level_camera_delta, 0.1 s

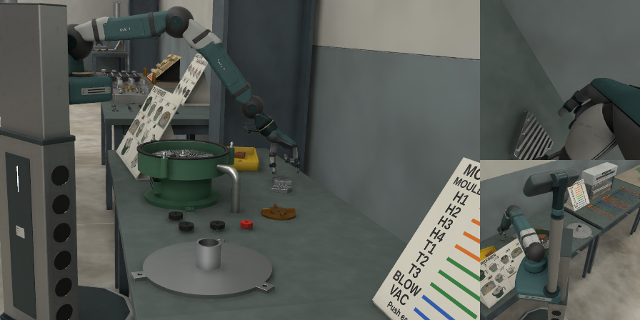R 172 437 1778, 9 96 -27, 95 0 32, 44, tips 15 6 124, 15 87 125, 6 44 74. Base. Camera 482, 1 23 97, 100 -4 0

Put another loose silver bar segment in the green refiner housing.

R485516498498497499500t500500500i500500500m500500500 B500500500
